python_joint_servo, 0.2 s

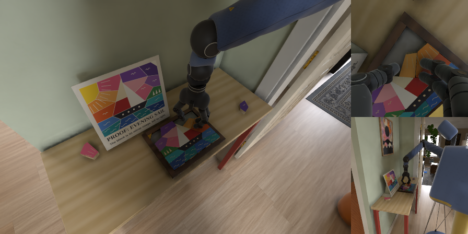R joints 113 28 -127 121 -60 6 -59, 636 -125 48, -1 -1 -100, -57 -82 2, 39, tips 0 -31 177, 15 29 178, -15 30 179. Torso joints 679. Base. Camera 249 84 629, 57 -21 -80, -26 -96 7
arm.servo_j([1.978, 0.497, -2.211, 2.103, -1.039, 0.104, -1.024])
arm.gripper.move(0.039)
arm.move_thumb(0.000, -0.031, 0.177)
arm.move_index(0.015, 0.029, 0.178)
arm.move_middle(-0.015, 0.030, 0.179)
torso.move(0.679)
base.move(0.000, 0.000, 0.000)

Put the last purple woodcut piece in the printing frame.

arm.servo_j([2.015, 0.509, -2.212, 2.115, -1.044, 0.129, -1.031])
arm.gripper.move(0.049)
arm.move_thumb(0.000, -0.037, 0.177)
arm.move_index(0.015, 0.035, 0.178)
arm.move_middle(-0.015, 0.035, 0.179)
torso.move(0.680)
